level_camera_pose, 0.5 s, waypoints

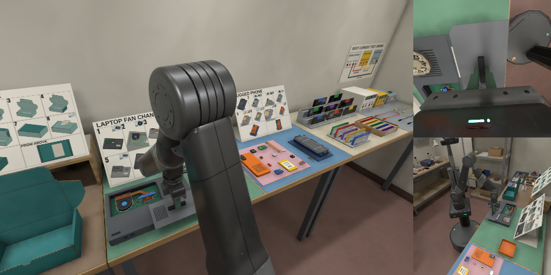R -111 601 506, 2 100 0, 44 -1 -90, 13. Base. Camera 659, 0 52 85, 100 0 0
R472650376502600500544499410013 B500500500

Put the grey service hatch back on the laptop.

R472643377501600500544500410000
